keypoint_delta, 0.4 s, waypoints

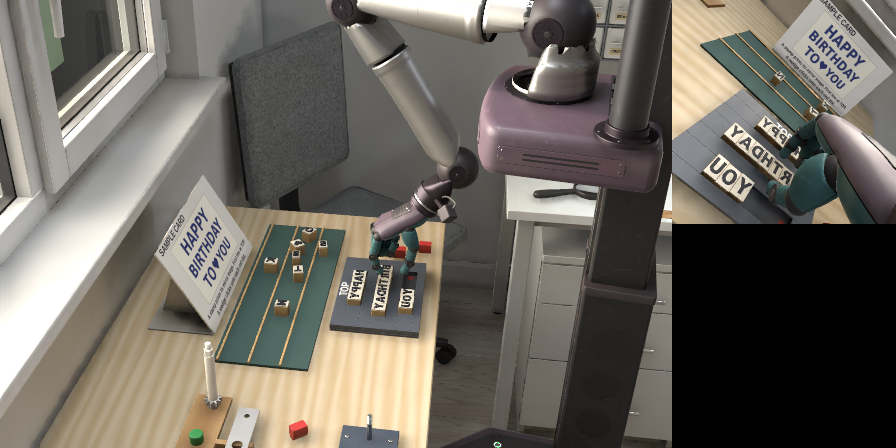R 106 923 1383, 0 100 0, -100 0 0, 18, tips 15 24 124, 15 70 125, 6 43 74, -10 40 66, -22 39 60. Base. Camera 986, 0 51 86, 100 0 0

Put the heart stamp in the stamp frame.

R456500537489499518509499483t500500500i500499500m500500500r500500500l500500500 B500500500
